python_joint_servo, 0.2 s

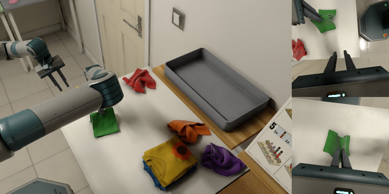R joints 95 4 -121 90 -85 59 -94, 569 47 101, 0 0 -100, 5 100 0, 8. L joints 38 48 -40 139 61 -107 158, 457 239 182, 21 -10 -97, -98 -1 -21, 29. Torso joints 779. Base. Camera 300 -798 1115, 37 58 -73, 84 -54 0
right.servo_j([1.651, 0.065, -2.116, 1.568, -1.478, 1.031, -1.639])
right.gripper.move(0.008)
left.servo_j([0.660, 0.839, -0.706, 2.431, 1.073, -1.873, 2.757])
left.gripper.move(0.029)
torso.move(0.779)
base.move(0.000, 0.000, 0.000)

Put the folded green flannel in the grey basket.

right.servo_j([1.705, 0.075, -2.097, 1.597, -1.431, 1.056, -1.646])
right.gripper.move(0.005)
left.servo_j([0.661, 0.839, -0.705, 2.432, 1.074, -1.874, 2.757])
